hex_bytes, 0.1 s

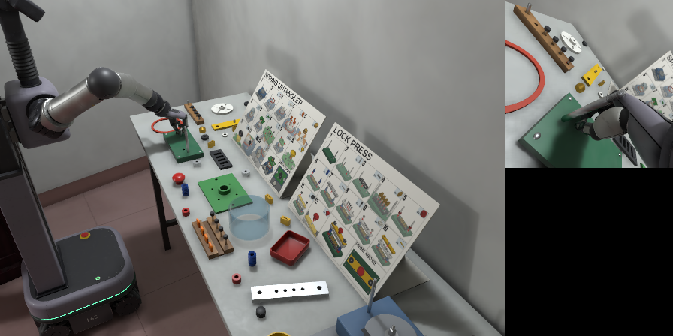R -293 843 1488, 5 100 1, 92 -5 40, 0, tips 13 31 105, 14 47 106, 5 37 57, -8 35 51. Base. Camera 887, -1 57 82, 100 2 0

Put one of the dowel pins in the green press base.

800800800800800800FE9800800800800800800800800800800800800800800800
